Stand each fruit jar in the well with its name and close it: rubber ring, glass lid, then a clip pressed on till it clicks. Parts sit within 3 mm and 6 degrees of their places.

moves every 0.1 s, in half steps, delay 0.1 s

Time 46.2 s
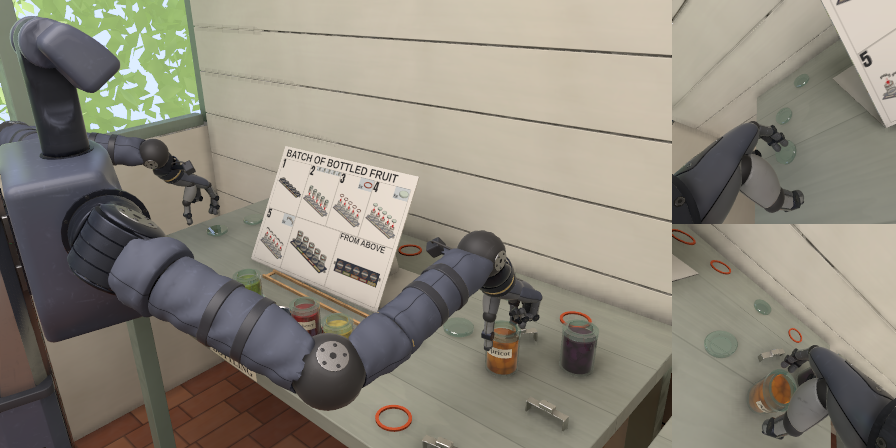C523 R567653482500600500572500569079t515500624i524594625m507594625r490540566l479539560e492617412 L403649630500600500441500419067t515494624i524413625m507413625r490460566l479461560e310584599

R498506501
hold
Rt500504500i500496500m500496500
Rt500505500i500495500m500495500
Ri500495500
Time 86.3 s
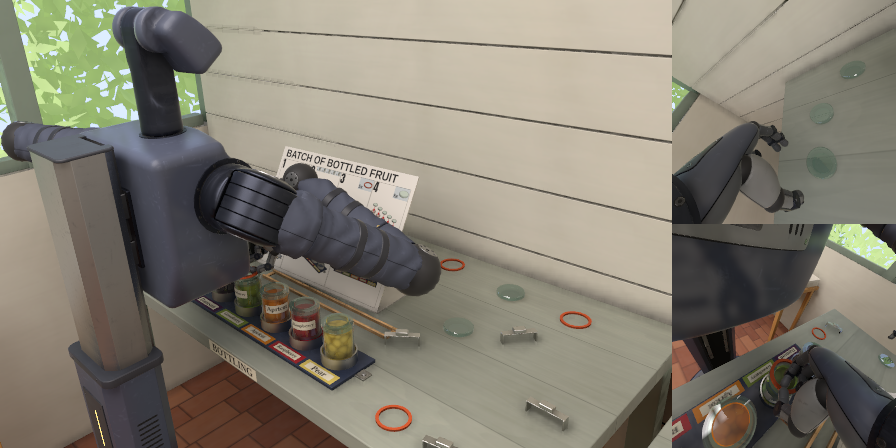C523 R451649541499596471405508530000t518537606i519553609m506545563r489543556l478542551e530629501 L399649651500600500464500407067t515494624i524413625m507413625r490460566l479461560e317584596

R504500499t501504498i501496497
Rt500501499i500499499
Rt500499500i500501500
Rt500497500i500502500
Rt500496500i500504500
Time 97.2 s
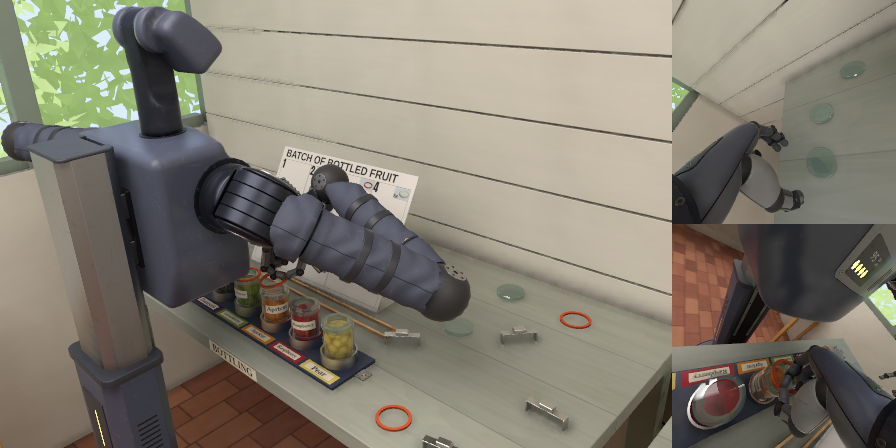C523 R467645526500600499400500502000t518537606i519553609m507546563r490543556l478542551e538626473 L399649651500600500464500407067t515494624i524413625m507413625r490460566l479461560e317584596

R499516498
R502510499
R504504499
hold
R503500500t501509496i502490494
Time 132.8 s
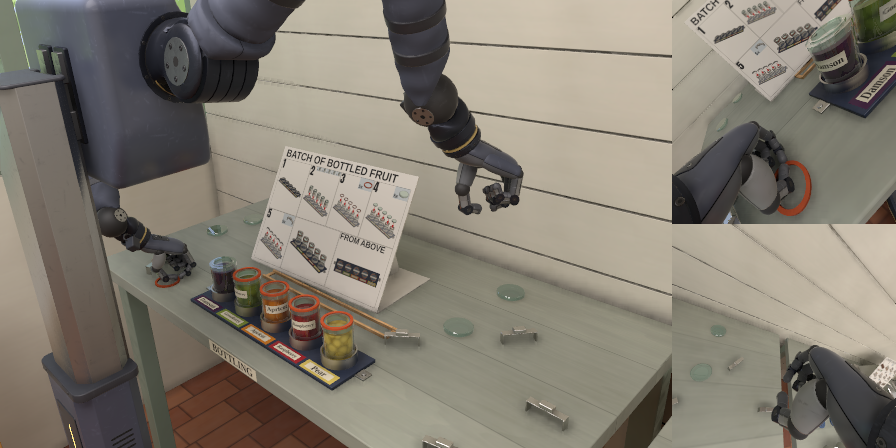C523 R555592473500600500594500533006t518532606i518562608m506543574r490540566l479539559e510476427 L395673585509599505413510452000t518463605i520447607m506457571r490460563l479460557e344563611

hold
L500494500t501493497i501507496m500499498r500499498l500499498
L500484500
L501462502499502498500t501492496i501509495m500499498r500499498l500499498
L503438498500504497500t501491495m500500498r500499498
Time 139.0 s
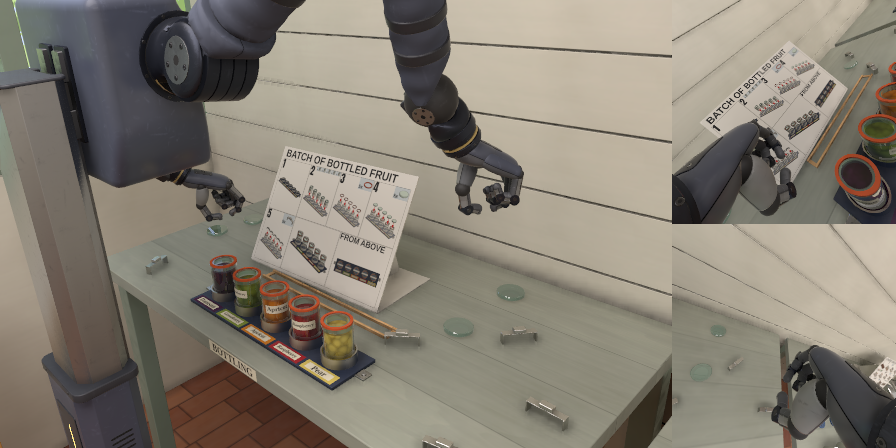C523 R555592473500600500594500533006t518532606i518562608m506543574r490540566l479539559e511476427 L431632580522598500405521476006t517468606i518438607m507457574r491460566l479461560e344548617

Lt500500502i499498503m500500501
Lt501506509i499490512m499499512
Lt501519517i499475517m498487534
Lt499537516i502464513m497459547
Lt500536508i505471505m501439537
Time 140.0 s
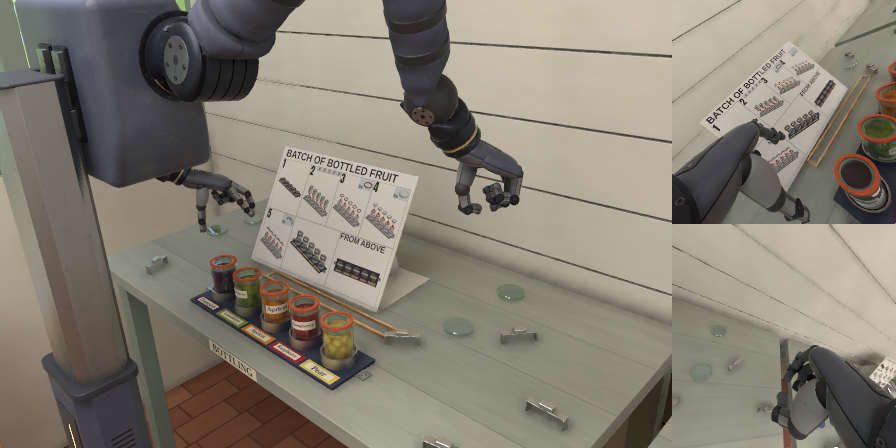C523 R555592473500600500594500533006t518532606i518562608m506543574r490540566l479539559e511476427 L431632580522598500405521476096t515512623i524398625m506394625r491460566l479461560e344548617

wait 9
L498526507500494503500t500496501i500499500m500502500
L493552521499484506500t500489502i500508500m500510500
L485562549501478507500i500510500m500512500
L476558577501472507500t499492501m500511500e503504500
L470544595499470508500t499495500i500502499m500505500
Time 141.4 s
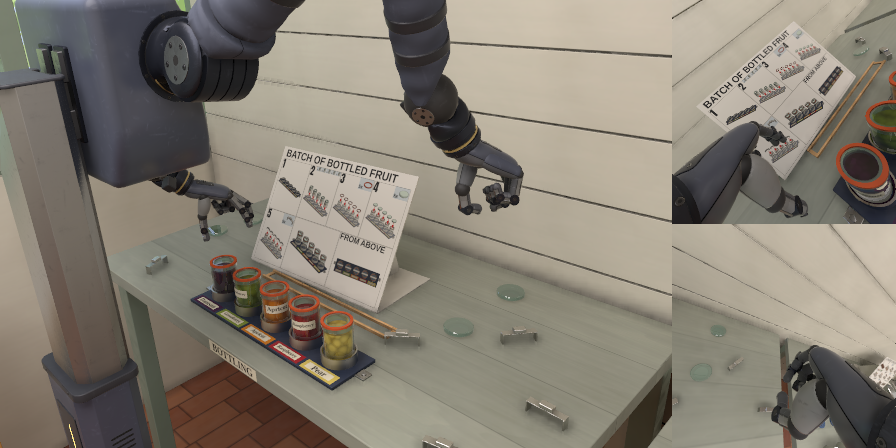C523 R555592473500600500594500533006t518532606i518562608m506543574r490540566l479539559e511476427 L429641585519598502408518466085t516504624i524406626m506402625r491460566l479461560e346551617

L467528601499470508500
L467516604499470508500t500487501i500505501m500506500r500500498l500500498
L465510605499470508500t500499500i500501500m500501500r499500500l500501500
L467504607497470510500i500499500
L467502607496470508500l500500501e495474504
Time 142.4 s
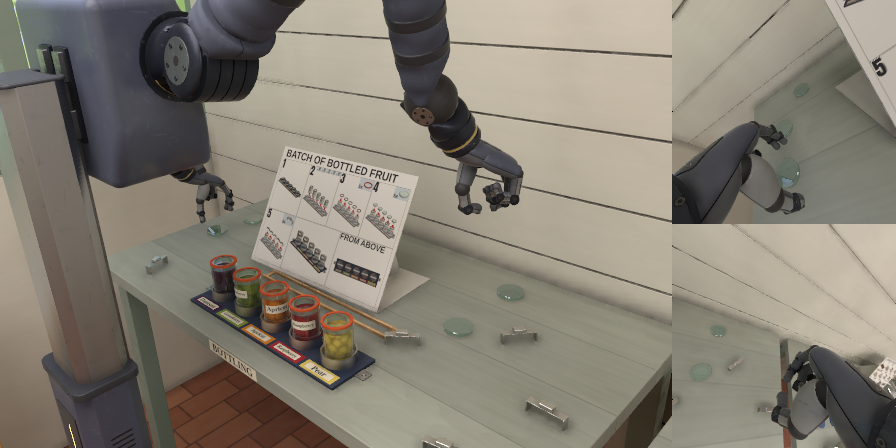C523 R555592473500600500594500533006t518532606i518562608m506543574r490540566l479539559e511476427 L410651640502600502439503421075t515498624i524408625m506408625r490460566l478461560e342543618

L490540530498484504500
L497526510
hold
hold
hold
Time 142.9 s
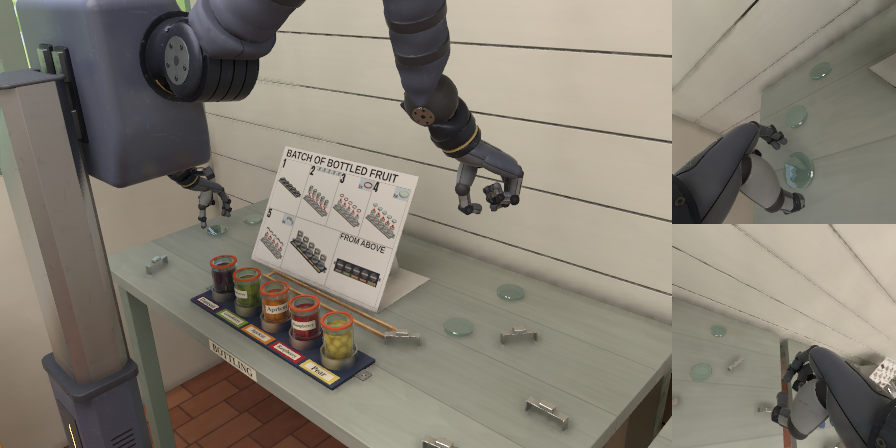C523 R555592473500600500594500533006t518532606i518562608m506543574r490540566l479539559e511476427 L407659649500600500448500415075t515498624i524408625m506408625r490460566l478461560e347547619

hold
hold
L500516500
L500534500500498500500
L502538499
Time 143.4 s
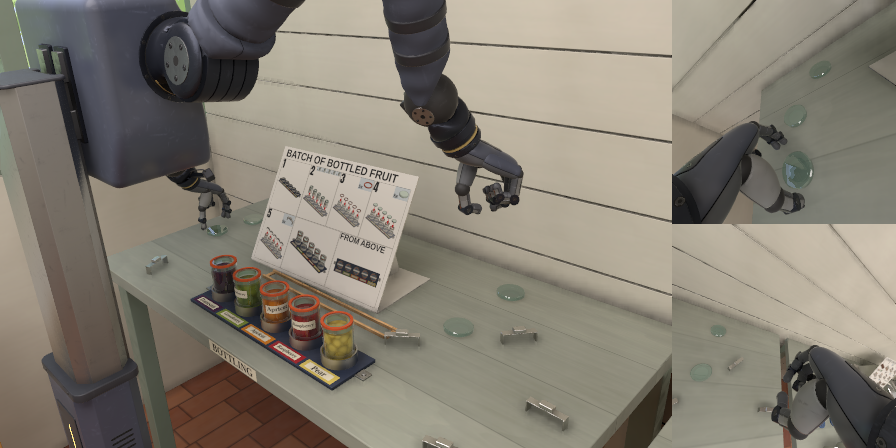C523 R555592473500600500594500533006t518532606i518562608m506543574r490540566l479539559e511476427 L407661648500600500448500414075t515498624i524408625m506408625r490460566l478461560e347548619

L502532499
L500520500
hold
hold
Lt500496500i500504500m500504500
Lm500505500
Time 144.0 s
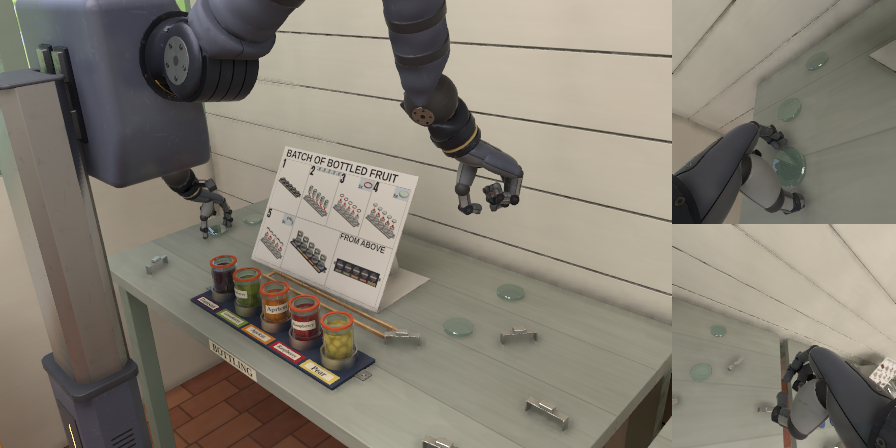C523 R555592473500600500594500533006t518532606i518562608m506543574r490540566l479539559e511476427 L407667648500600500449500414075t515498624i524408625m506408625r490460566l478461560e350553619

Lt500495500i500505500m500505500
Lt500496500i500505500m500505500
Lt500496500i500505500m500505500
Lt500496500i500505500m500505500
Lt500496500i500505500m500505500
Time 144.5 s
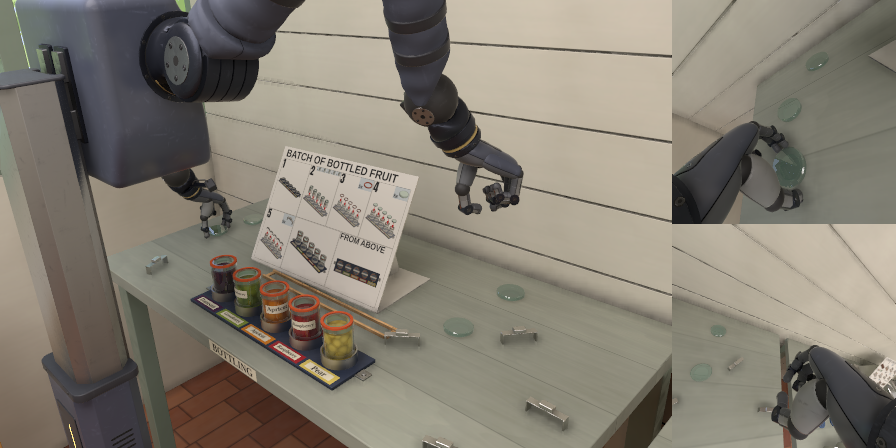C523 R555592473500600500594500533006t518532606i518562608m506543574r490540566l479539559e511476427 L407667648500600500449500414061t515492624i523415625m506416625r490460566l478461560e350553619

Lt500496500i500505500m500505500
Lt500501500i500505500m500500499
Lt500497500i500501500m500501500
Lt501491500i500502500m500503500r500500498l501500498
Lt501486499i500504499m500506499r500500497
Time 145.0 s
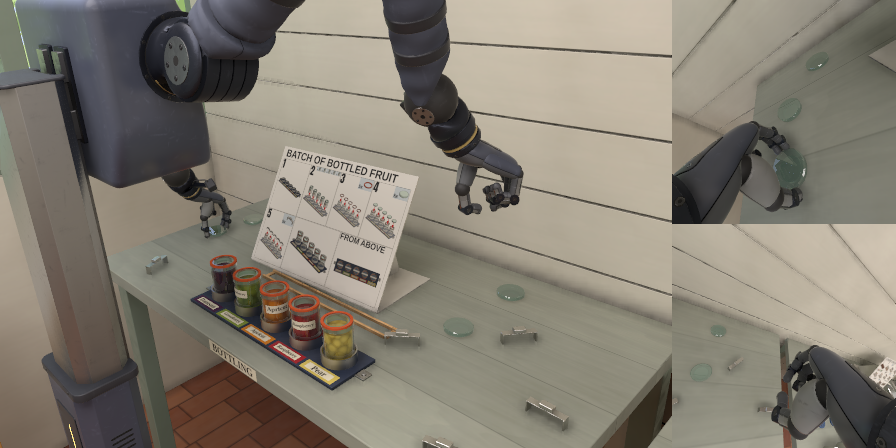C523 R555592473500600500594500533006t518532606i518562608m506543574r490540566l479539559e511476427 L407667648500600500449500414056t515491624i524420626m506419625r490460566l478461560e350553619

Lm500505499l501500497
Li499506500m500507499r500500497
Li499506500r500500497l501500497
hold
Lr500500497l500500498
L500496500500502500500l500500498
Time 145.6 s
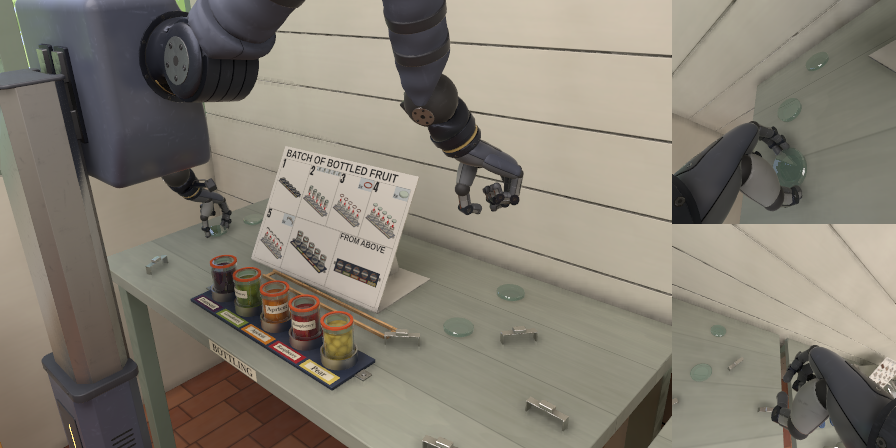C523 R555592473500600500594500533006t518532606i518562608m506543574r490540566l479539559e511476427 L407667648500600500449500414054t515489624i524420626m506420625r490460561l479461555e350553619

L502474499500506500500
L501448494500510500500t500488499r500499498l500499498
L502426480500520500500
L508416461500532500500e455438494
L513420442500536500500r500499498l500499499
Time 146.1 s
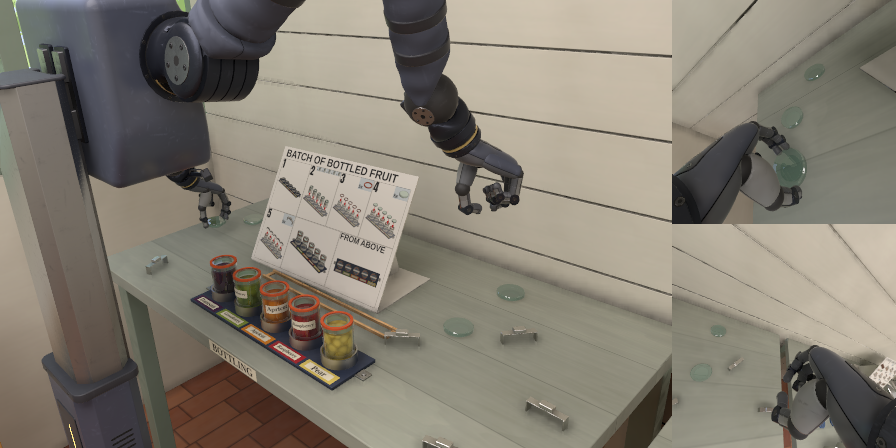C523 R555592473500600500594500533006t518532606i518562608m506543574r490540566l479539559e511476427 L408657647500600500441500419054t515489624i524420626m506420625r490459558l479460552e345546619

L518432425500536500500
L519448414498536501500
L523458409499536498500r499498499l500499499
L522468404499536498500
L522476402498538501500
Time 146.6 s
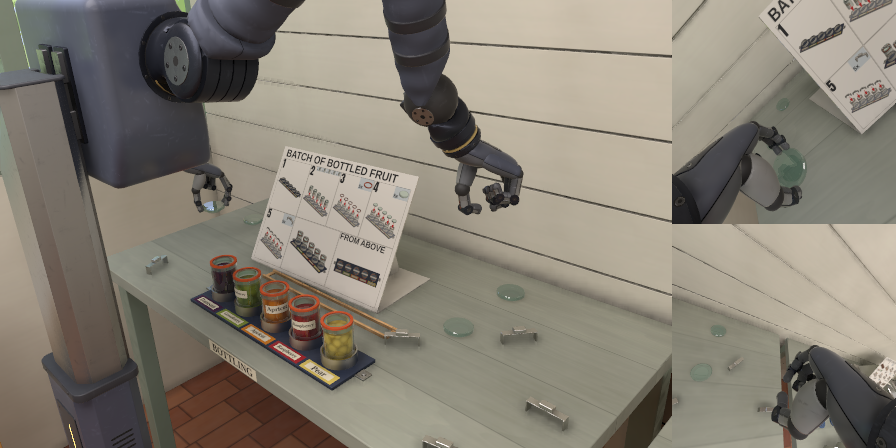C523 R555592473500600500594500533006t518532606i518562608m506543574r490540566l479539559e511476427 L413640626500600501418500443054t515489624i524420626m506420625r490458556l478459551e335536615

L524480400498538501500
L526484399499536498500
L523488399499536498500
L523492399500536500500
L523494399498536501500
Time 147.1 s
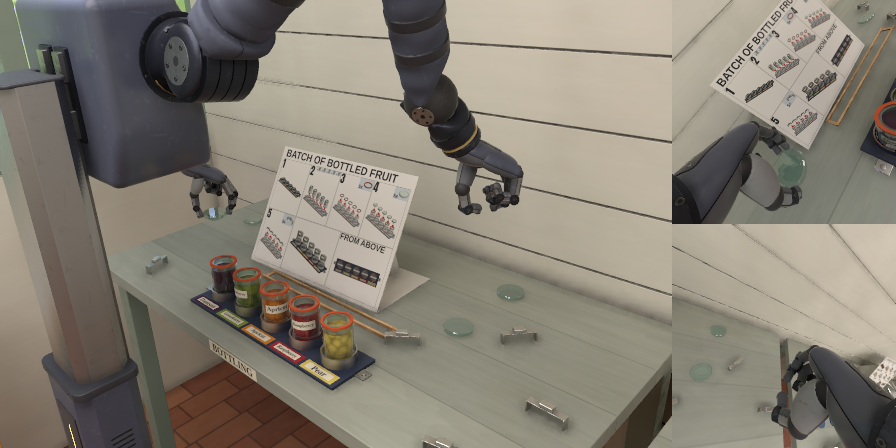C523 R555592473500600500594500533006t518532606i518562608m506543574r490540566l479539559e511476427 L420635600500600501403500474054t515489624i524420626m506420625r489457556l478458551e336537616

L523496399498536501500
L524498398500536500500
L526500399499536498500e572536520
L523508406497534500500
L519518417498532501500
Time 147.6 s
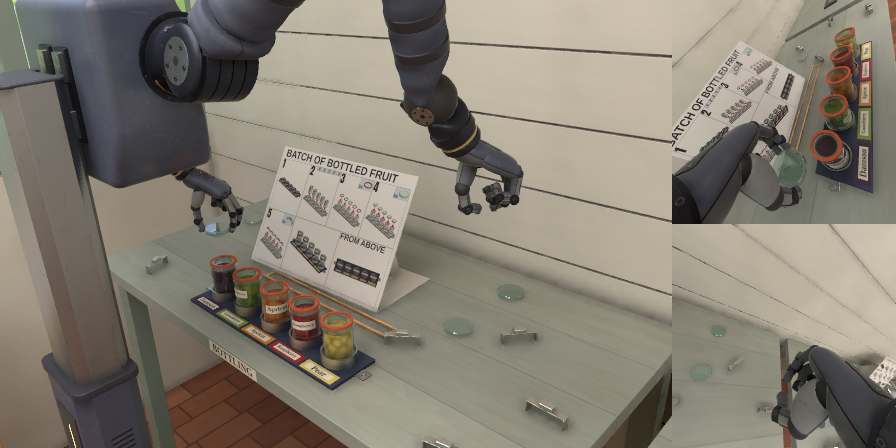C523 R555592473500600500594500533006t518532606i518562608m506543574r490540566l479539559e511476427 L426634572500600501400500508054t515489624i524420626m506420625r489457556l478458551e350545621

L511528443500524500500
L507528469499518498500
L503518488
L499506496
L498502501500500500500
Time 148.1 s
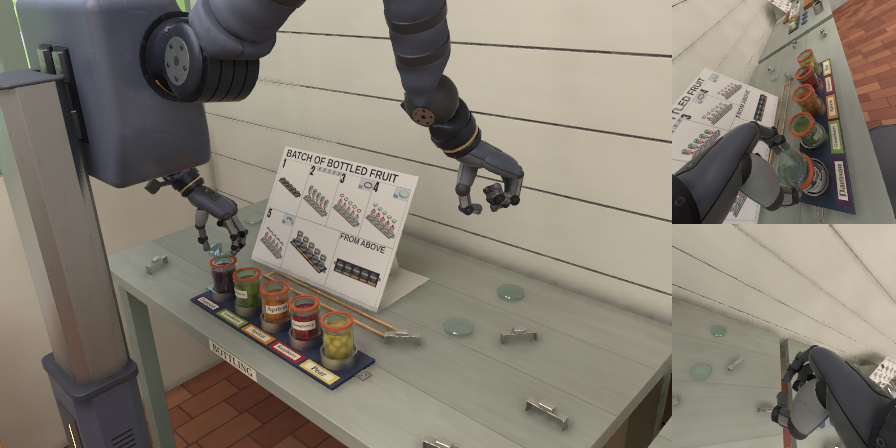C523 R555592473500600500594500533006t518532606i518562608m506543574r490540566l479539559e511476427 L430640559500600500404500528054t515489624i524420626m506420625r489457556l478458551e363554622

hold
hold
hold
L500510500
L498522501
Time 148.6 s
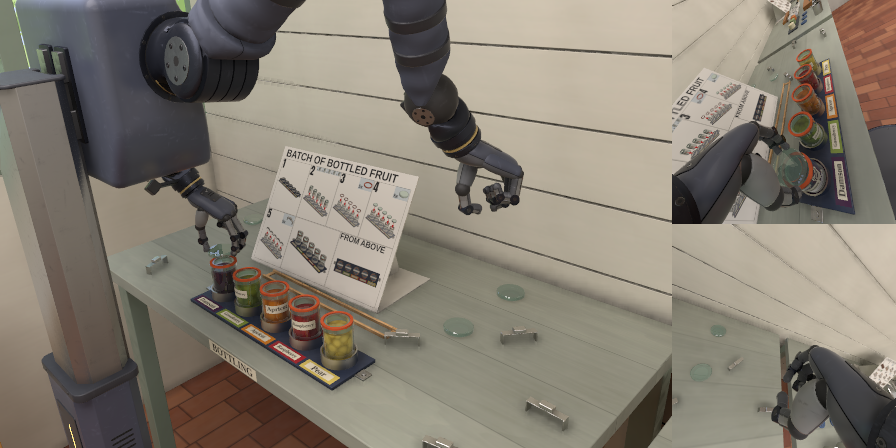C523 R555592473500600500594500533006t518532606i518562608m506543574r490540566l479539559e511476427 L430641559500600500404500528054t515489624i524420626m506420625r489457556l478458551e363554622

L499524498
L500520500t500491500i500505500m500505499
Lt500497500i500502500m500502500
L500504500t500501500i500499500m500499500
Lt500502500i500497500m500497500
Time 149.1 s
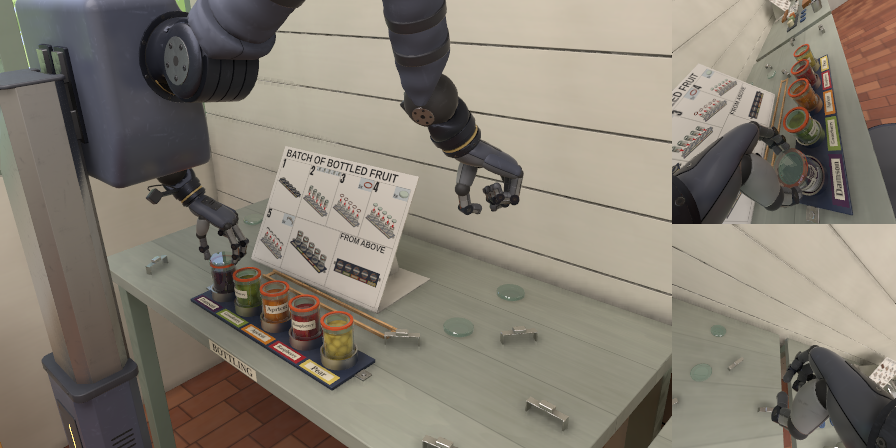C523 R555592473500600500594500533006t518532606i518562608m506543574r490540566l479539559e511476427 L430645559500600500404500528055t515490625i524420626m506420626r489457556l478458551e363557621

Lt500503500i500496500m500496500
Lt500504500i500495500m500495500
Lt500504500i500494500m500494500r500502504l501502504
Lr500501504l500501503
Lr500502507l501502506
Lr500500504
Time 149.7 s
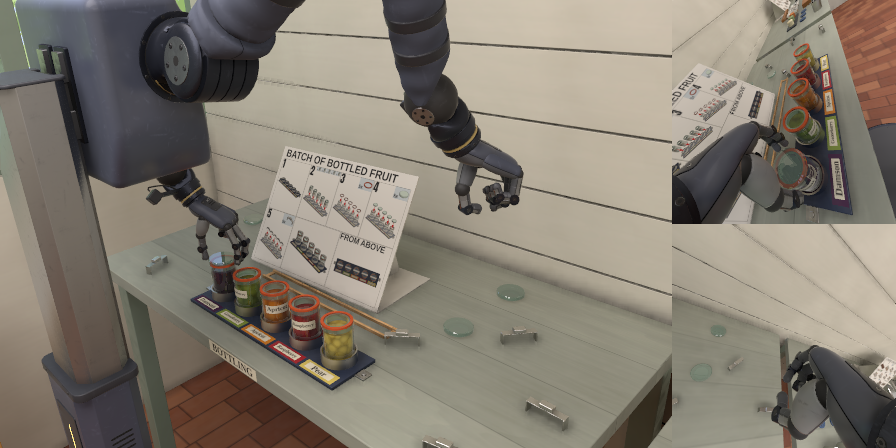C523 R555592473500600500594500533006t518532606i518562608m506543574r490540566l479539559e511476427 L430646559500600500404500528068t515495625i524412626m506412625r490458559l478460553e363557621

Lr500500504l500500502
Lr500500502l500500502
Lr500500502
L501494502t500503500i500497500m500497500l501501503
L500474503500498500500r500501501l501500501
L500452510500494500500r500501501l501500501e492468509
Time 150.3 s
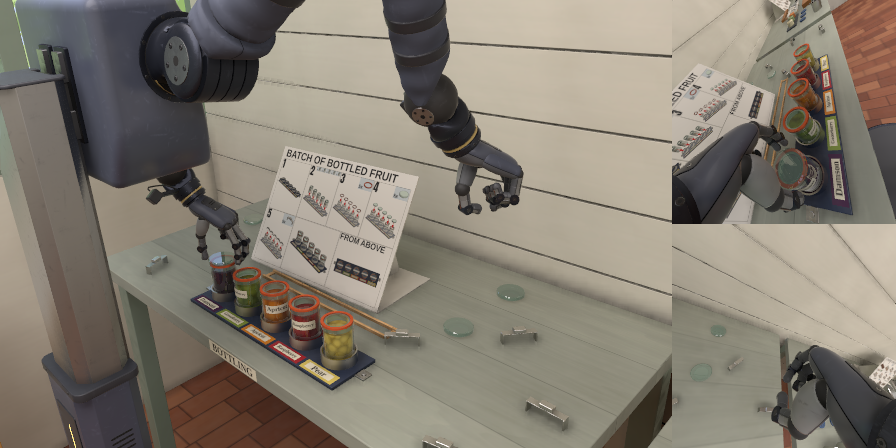C523 R555592473500600500594500533006t518532606i518562608m506543574r490540566l479539559e511476427 L430645559500600500404500528070t515496625i524411626m506411625r490459565l478461559e363557621

L500450543500486500500
L502460577501478502500
L502478597500474500500
L502492604500474500500
L502500607500474500500
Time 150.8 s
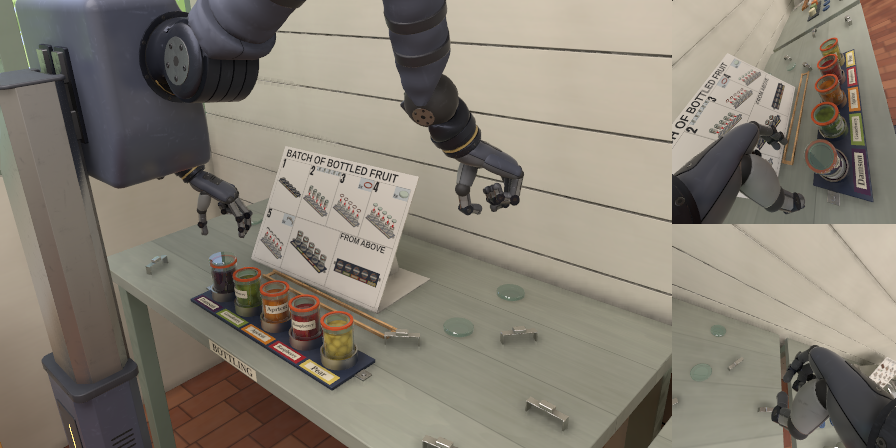C523 R555592473500600500594500533006t518532606i518562608m506543574r490540566l479539559e511476427 L430635573500600500401500513074t515498625i524409626m506409625r490460566l479461559e354545622

L504500606500472500500
L504500606500472500500
L502500604500474500500e489476499
L502500607500474500500
L502500607501474502500
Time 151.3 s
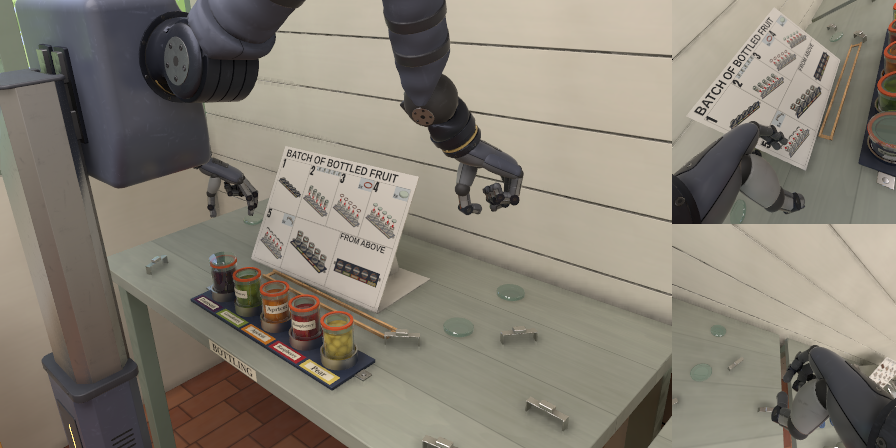C523 R555592473500600500594500533006t518532606i518562608m506543574r490540566l479539559e511476427 L430635602500600500401500488074t515498625i524409626m506409625r490460566l479461559e346537621

L502504604501474502500e497496500
L502506604502472499500
L502510604502472499500
L502514604501474502500
L504520603500474500500
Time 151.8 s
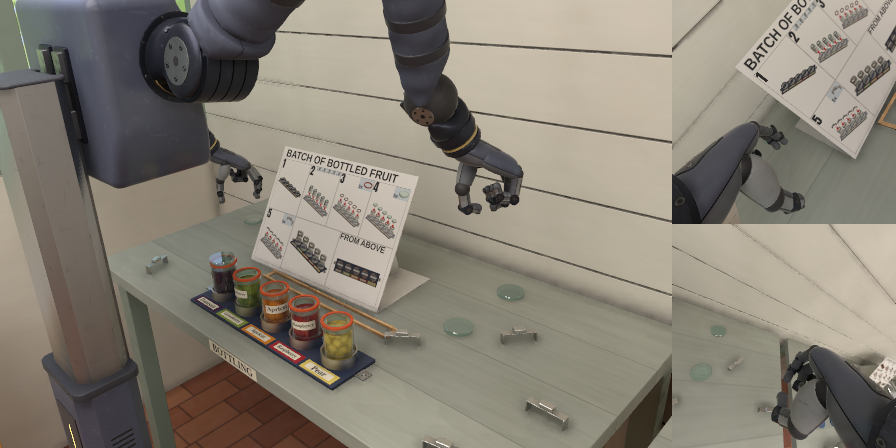C523 R555592473500600500594500533006t518532606i518562608m506543574r490540566l479539559e511476427 L430636631500600500407500464074t515498625i524409626m506409625r490460566l479461559e347536621

L501526603502474499500
L502536597503474500500
L501548590501474502500
L501560573500474500500
L502566554502476499500
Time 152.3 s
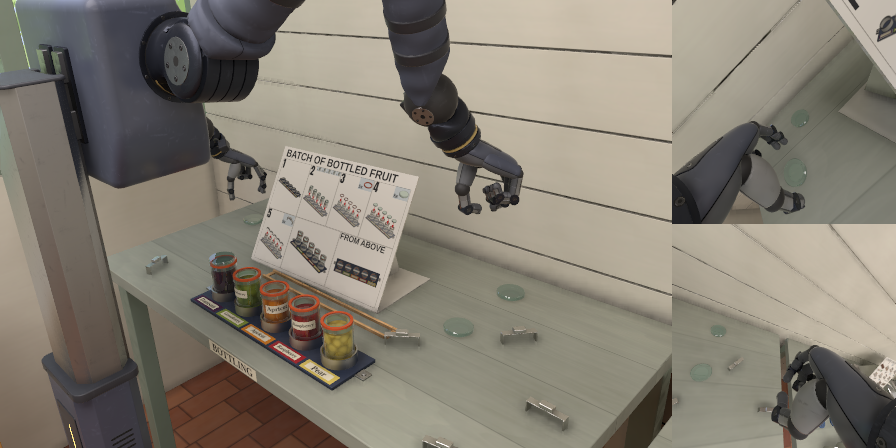C523 R555592473500600500594500533006t518532606i518562608m506543574r490540566l479539559e511476427 L431645657499600500418499442074t515498625i524409626m506409625r490460566l479461559e358540625

L499562531503482500500
L498548514501486502500
L498528504
hold
L500500497502500499500
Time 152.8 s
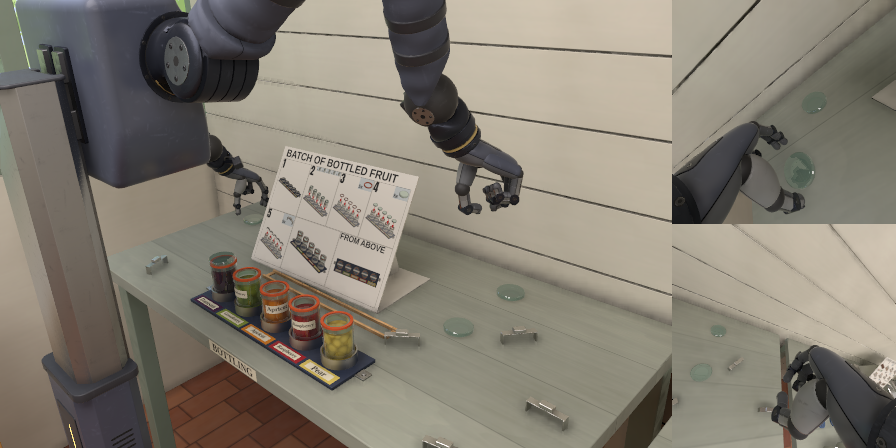C523 R555592473500600500594500533006t518532606i518562608m506543574r490540566l479539559e511476427 L431659666499600499428499430075t515498625i524409626m506409625r490460566l479461559e365552623

hold
hold
L500518500
L502534499
L503538498
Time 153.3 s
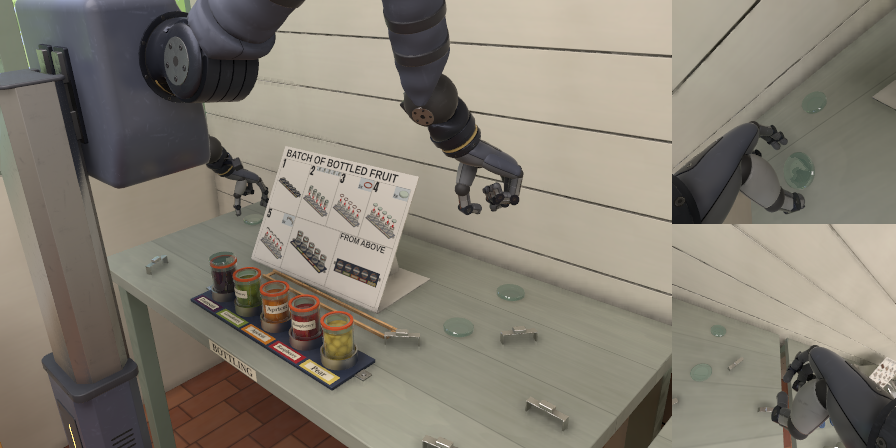C523 R555592473500600500594500533006t518532606i518562608m506543574r490540566l479539559e511476427 L431660666500600500428500430075t515498625i524409626m506409625r490460566l479461559e365554623

L501532502
L501520502
hold
hold
L499500498t500497500i500502500m500504500
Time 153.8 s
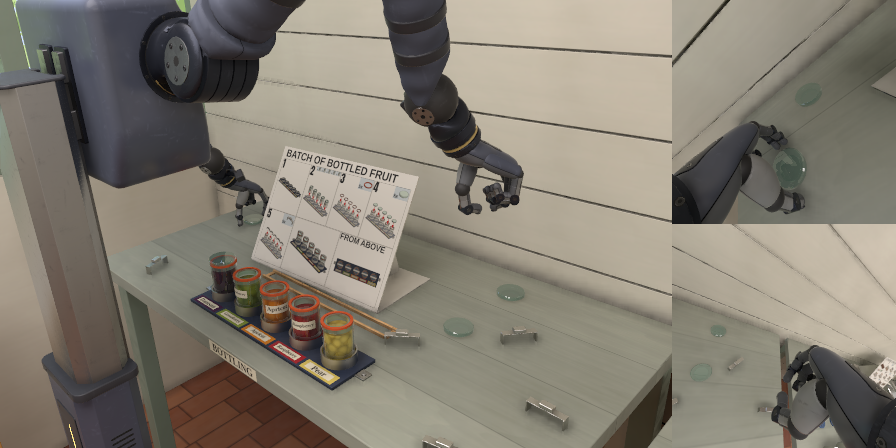C523 R555592473500600500594500533006t518532606i518562608m506543574r490540566l479539559e511476427 L431667666500600500428500430075t515498625i524409626m506409625r490460566l479461559e368560621

Li500503500m500505500
Lt500496500m500505500
Lt500496500i500503500m500505500
Li500503500m500505500
Lt500497500i500503500m500505500
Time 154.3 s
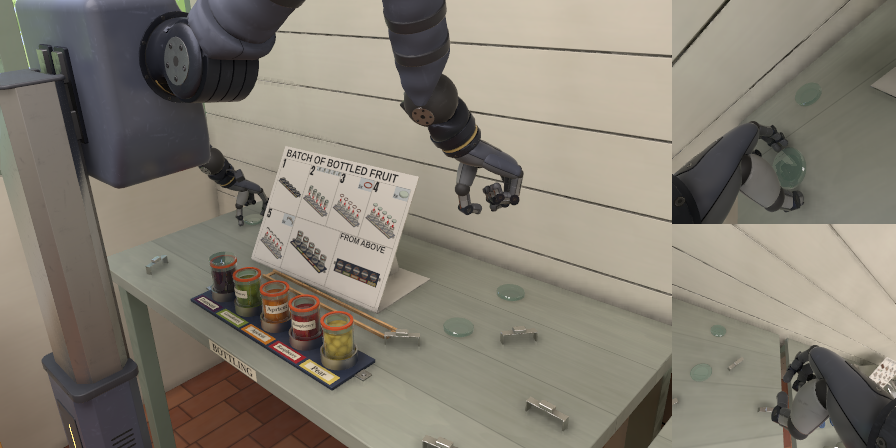C523 R555592473500600500594500533006t518532606i518562608m506543574r490540566l479539559e511476427 L431667665500600500428500430066t515494625i524412626m506414625r490460566l479461559e368560621

Lt500497500i500503500m500505500
Lt500496500i500504500m500505500
Lm500505500
Lt500501500i500504500m500500499
Li500505500
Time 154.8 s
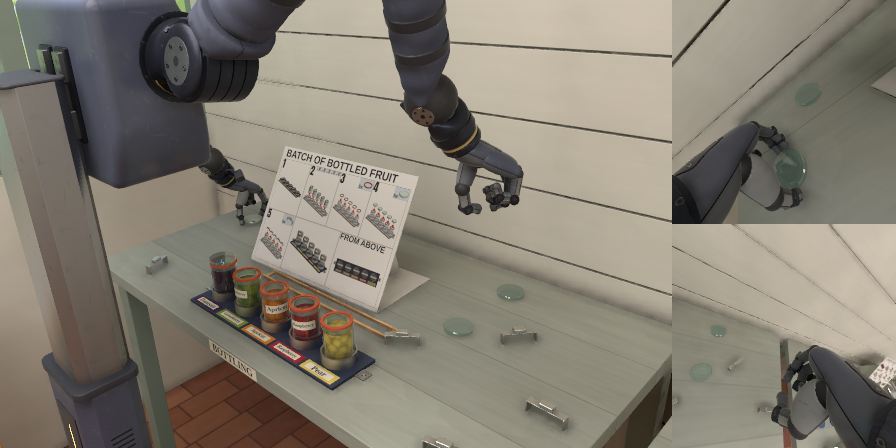C523 R555592473500600500594500533006t518532606i518562608m506543574r490540566l479539559e511476427 L431667665500600500428500430057t515491625i524417626m506420626r490460566l479461559e368560621

hold
Li500506500
Lt500499500i500501500
Lt501493500i499502499m500502500r500500499l500500499
Lt501488499i499503499m500504500r500500497l500500497
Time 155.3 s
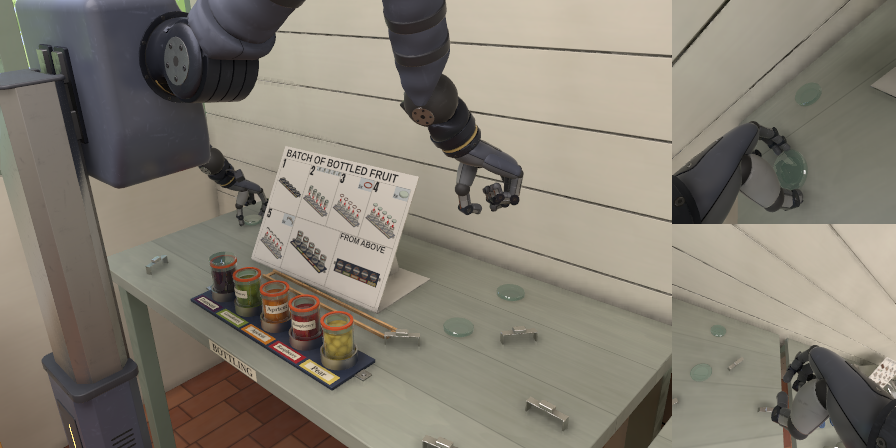C523 R555592473500600500594500533006t518532606i518562608m506543574r490540566l479539559e511476427 L431667665500600500428500430057t515493625i524422626m506420625r490460566l479461559e368560621

Lt501488499i499505499m500505499
Lt500488499i500508499m500506499r500500497
Li500509499m500507499r500500497l501499498
Ll501499498
Lr500500497l501499498
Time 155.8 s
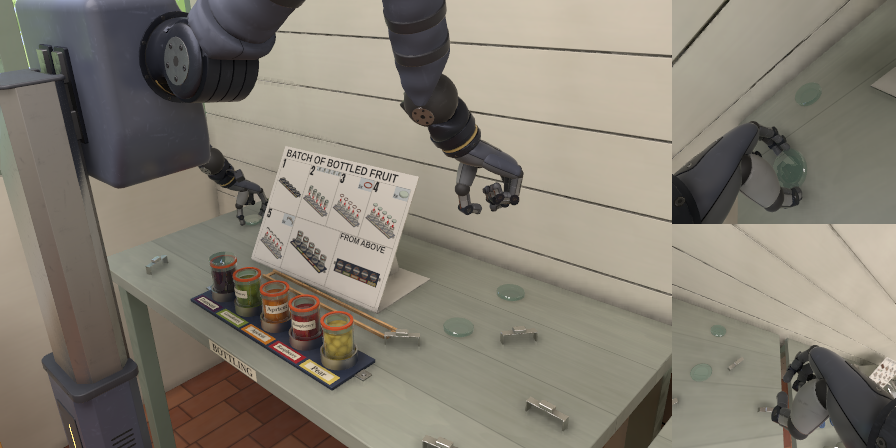C523 R555592473500600500594500533006t518532606i518562608m506543574r490540566l479539559e511476427 L431667665500600500428500430054t515490624i524422625m506421625r490460561l479460556e368560621

L500494500500502500500t501488499i499507499r500499497l500500498
L502470499500504500500
L500442497500506500500r500499497l500500498e483446518
L500414487500510500500e473424521
R499500498 L502402470500514500500e465416517
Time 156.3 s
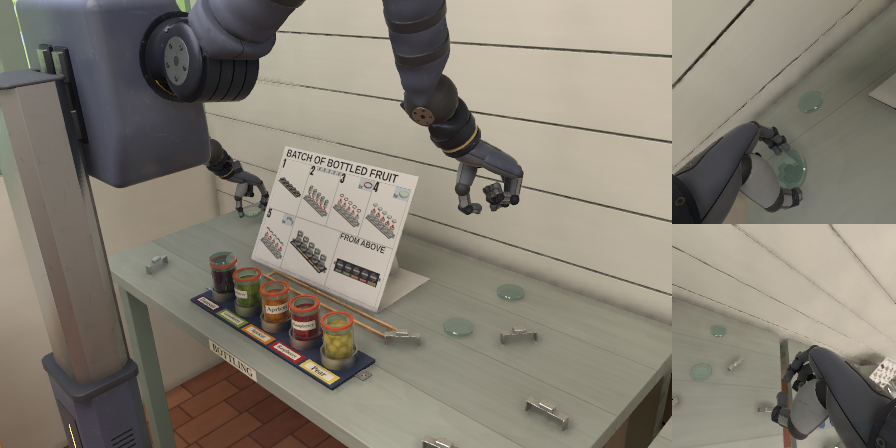C523 R555592473500600500594500533006t518532606i518562608m506543574r490540566l479539559e511476427 L431659665500600500426500433054t515491624i524422625m506422625r490459558l478460553e366554623

L504402449500516500500t501487499r500499499l500499499e452424507
L504412434498516501500
L506424419498516501500
L509436410498518501500
L510448401498518501500
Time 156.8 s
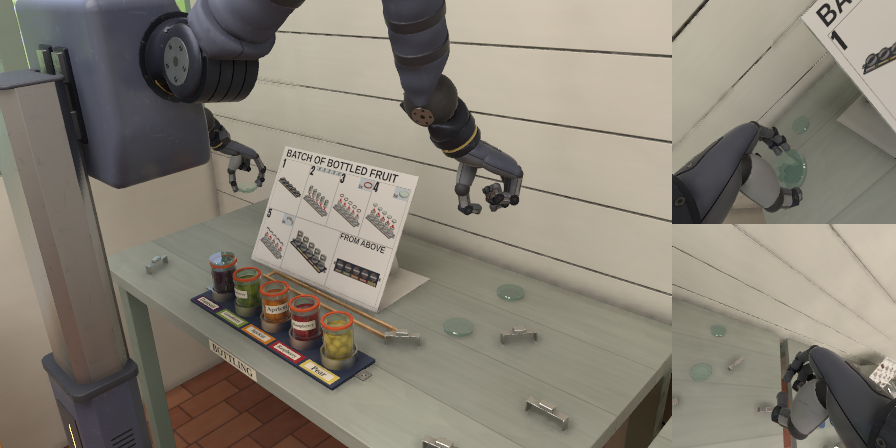C523 R554592473500600500594500533006t518532606i518562608m506543574r490540566l479539559e510476427 L433635649500600501417500444053t515491624i524422625m506422625r490458556l478459551e353536624

L512456397497516500500
L512464395499516498500
L512470392500518500500e493496498
L511478390498518501500e507498502
L511482390498516501500
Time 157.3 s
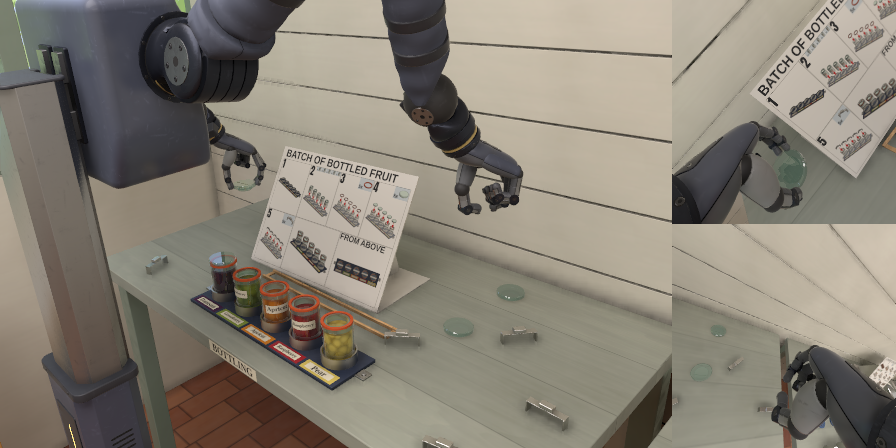C523 R554592473500600500594500533006t518532606i518562608m506543574r490540566l479539559e510476427 L436624620500600501409500459053t515491624i524422625m506422625r490458556l478459551e346534621

L513486389500516500500
L513490389500516500500
L511494390498516501500
L510496389497518500500e555526513
L511498387499518498500
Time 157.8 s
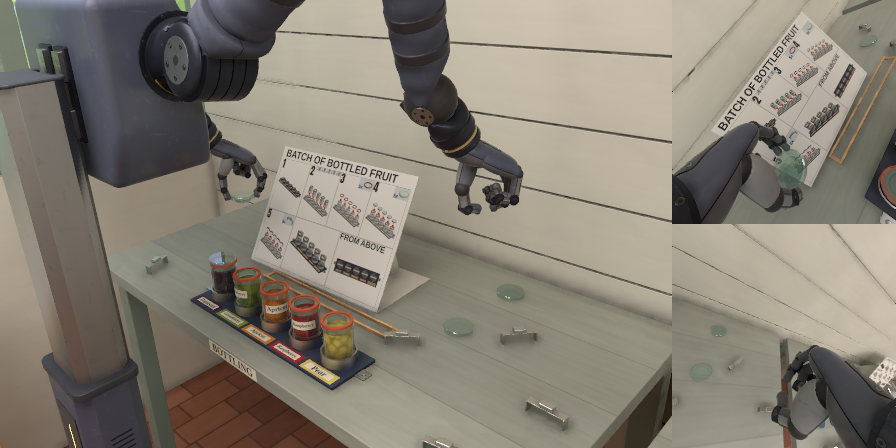C523 R554592473500600500594500533006t518532606i518562608m506543574r490540566l479539559e511476427 L440622591500600500404500472053t515491624i524422625m506422625r490458556l478459551e353538623

L513500389500516500500
L513504389498516501500
L511510390498518501500e595560492
L509522391500518500500e598568482
L510536396500516500500e592576469
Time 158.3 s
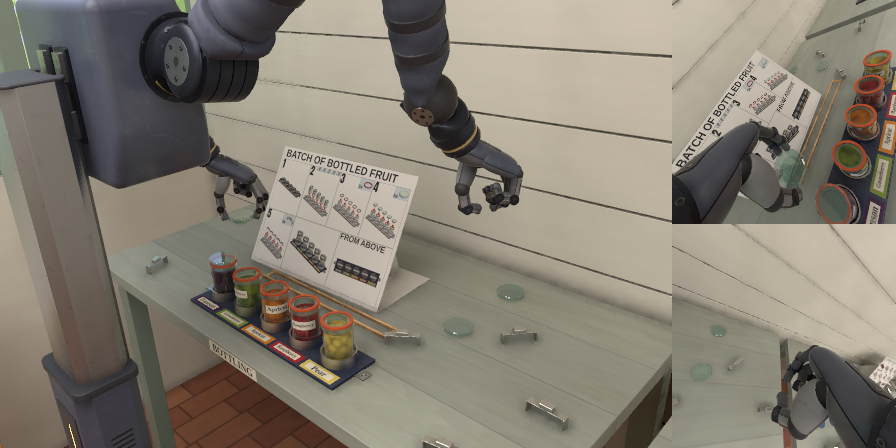C523 R555592473500600500594500533006t518532606i518562608m506543574r490540566l479539559e510476427 L443623561500600500401500488053t515491624i524422625m506422625r490458556l478459551e374551625

L510552411500516500500e572574462
L507562431500514500500e549564462
L501562459499512498500e525542473
L498550481499508498500
L499528496
